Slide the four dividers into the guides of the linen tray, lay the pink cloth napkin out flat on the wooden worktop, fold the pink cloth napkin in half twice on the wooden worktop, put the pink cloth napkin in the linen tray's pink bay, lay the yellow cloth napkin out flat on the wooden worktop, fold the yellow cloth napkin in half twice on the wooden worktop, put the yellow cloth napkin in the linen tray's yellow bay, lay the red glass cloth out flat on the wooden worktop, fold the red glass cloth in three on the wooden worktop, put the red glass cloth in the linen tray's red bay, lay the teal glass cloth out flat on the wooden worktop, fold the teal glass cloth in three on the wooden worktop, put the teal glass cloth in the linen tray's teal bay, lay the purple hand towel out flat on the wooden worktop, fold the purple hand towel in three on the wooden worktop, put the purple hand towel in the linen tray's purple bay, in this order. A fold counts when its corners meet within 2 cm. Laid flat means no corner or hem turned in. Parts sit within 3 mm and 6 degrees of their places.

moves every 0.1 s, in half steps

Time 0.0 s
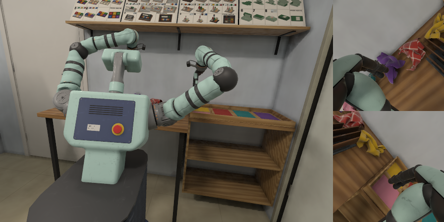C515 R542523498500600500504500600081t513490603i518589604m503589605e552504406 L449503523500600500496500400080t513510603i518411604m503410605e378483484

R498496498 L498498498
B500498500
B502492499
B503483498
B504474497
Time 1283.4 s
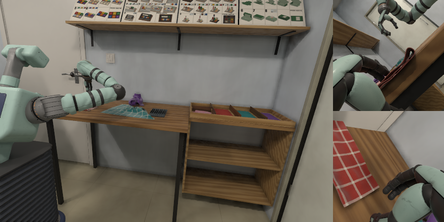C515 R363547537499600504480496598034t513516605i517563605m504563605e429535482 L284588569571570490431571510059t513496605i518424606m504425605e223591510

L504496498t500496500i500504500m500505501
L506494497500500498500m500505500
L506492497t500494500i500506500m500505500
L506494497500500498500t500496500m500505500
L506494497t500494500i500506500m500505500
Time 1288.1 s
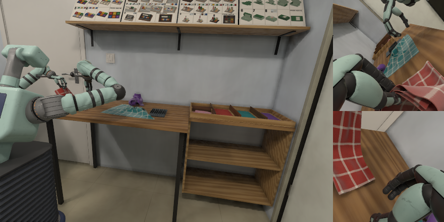C515 R363547537499600504480496598034t513516605i517563605m504563605e429535482 L301546566535594498406535505000t511470606i516457605m502458606e227558525

L525446493502494516500
L527448491502492514500
L527450491499490512500
L527450491499488512500
L527452493501488512500
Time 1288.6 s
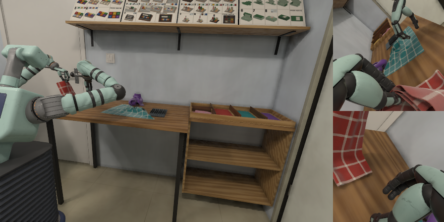C515 R363547537499600504480496598034t513516605i517563605m504563605e429535482 L308533565522598500403522496000t511470606i516457605m502458606e234542527

L527454491501490512500
L527454491499490512500
L525452491499488512500
L523454491501488512500
L521458491501490510500
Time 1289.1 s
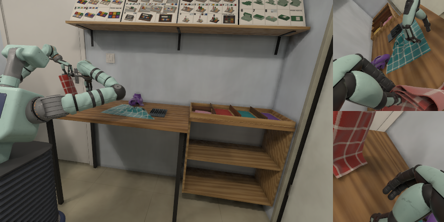C515 R363547537499600504480496598034t513516605i517563605m504563605e429535482 L315521563510599502402510486000t511470606i516457605m502458606e244528527

L517462492499490508500
L515464492499490508500
L511466491499488508500
L511466491499488506500
L509468491501490506500
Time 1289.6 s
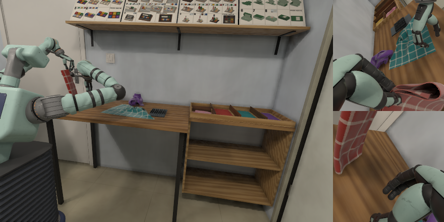C515 R363547537499600504480496598034t513516605i517563605m504563605e429535482 L319513562503600500403503477000t511470606i516457605m502458606e251517524

L509472491501492506500
L507476493500494504500
hold
L500494496
hold
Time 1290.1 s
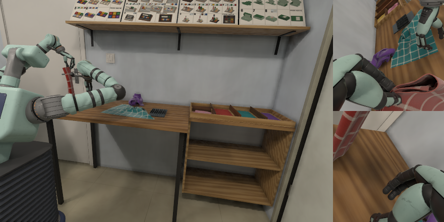C515 R363547537499600504480496598034t513516605i517563605m504563605e429535482 L320508561500600501404500473000t511470606i516457605m502458606e255513522

hold
hold
hold
hold
hold
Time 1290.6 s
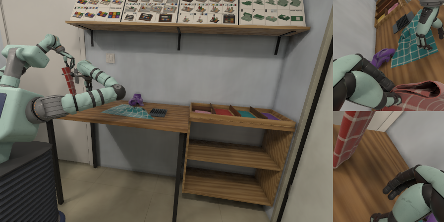C515 R363547537499600504480496598034t513516605i517563605m504563605e429535482 L320508561500600501404500473000t511470606i516457605m502458606e255513522

hold
hold
R506490501500498500500 L501494492500494502500
R513484507 L505490487502486502500
R517480508498498500500 L508484483504480502500
